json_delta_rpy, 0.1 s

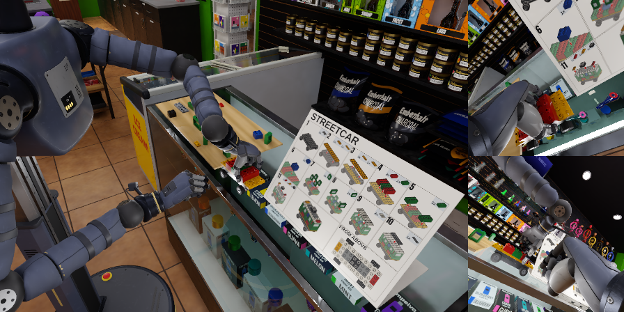R 451 -51 74, 78 37 -50, 45 21 87, 0, tips 21 44 80, 18 47 124, 6 43 74, -10 40 66, -22 39 60. L 576 39 46, 1 -1 -100, -84 -54 0, 38, tips 15 -11 124, 15 -82 125, 7 -45 63, -10 -43 56, -22 -41 51. Base. Camera 511 -748 674, 2 82 -58, 100 -3 0

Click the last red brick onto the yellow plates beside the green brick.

{"left": {"position": {"x": 0.5, "y": -0.4, "z": 2.6}, "grip": 0.23}}
